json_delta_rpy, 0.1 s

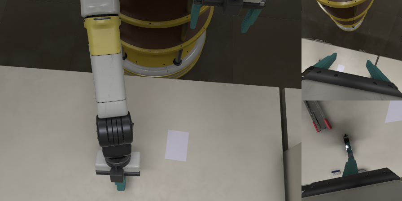R 894 -32 46, 42 2 -91, -4 100 0, 0. L 517 183 306, 0 0 -100, 0 100 0, 110. Camera 917 52 915, -31 -2 -95, -8 100 0

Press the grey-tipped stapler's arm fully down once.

{"right": {"position": {"x": 0.4, "y": 0.0, "z": -1.3}}}
